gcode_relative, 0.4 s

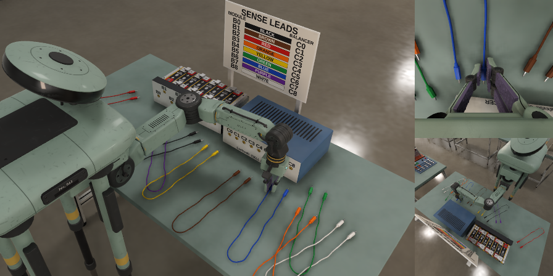R 627 -372 18, 0 0 -100, -18 98 0, 10. Base. Camera -273 -847 1138, 56 49 -67, 66 -75 0

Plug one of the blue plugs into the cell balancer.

G91 G1 X18.2 Y26.8 Z54.3 A0.0 B0.2 C-5.9 S0.0
